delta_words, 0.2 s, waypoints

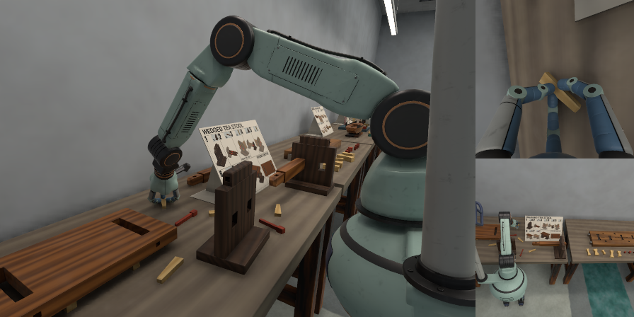R -246 378 875, -19 82 55, 27 58 -77, 10, tips 0 -9 143, 15 5 145, -14 4 145. Base. Camera 399, 1 25 97, 100 -4 0

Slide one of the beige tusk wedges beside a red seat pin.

R right 7 up 1 near 27 tipaway 0 close 10t500500500i490498496m511499495 B500500500
